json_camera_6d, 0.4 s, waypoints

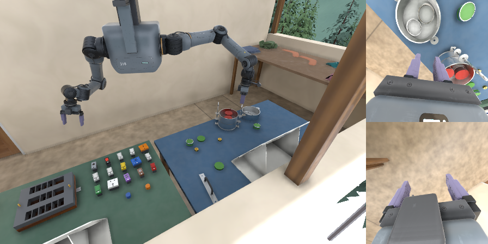R -705 6 1160, -14 89 44, -99 -9 -13, 94. L 436 -158 1327, 2 80 60, -33 57 -75, 34. Base. Camera 835, -3 -80 -60
{"right": {"position": [-0.705, 0.006, 1.160], "rotation": [0.072, 0.453, -0.888, -0.987, -0.093, -0.127], "gripper": 0.094}, "left": {"position": [0.436, -0.158, 1.327], "rotation": [0.943, 0.182, -0.279, -0.333, 0.570, -0.751], "gripper": 0.034}, "base": [0.000, 0.000, 0.000]}

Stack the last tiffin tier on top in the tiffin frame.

{"right": {"position": [-0.705, 0.006, 1.161], "rotation": [0.071, 0.454, -0.888, -0.987, -0.093, -0.127], "gripper": 0.094}, "left": {"position": [0.480, -0.151, 1.390], "rotation": [0.927, -0.243, 0.287, 0.375, 0.551, -0.745], "gripper": 0.034}, "base": [0.000, 0.000, 0.000]}
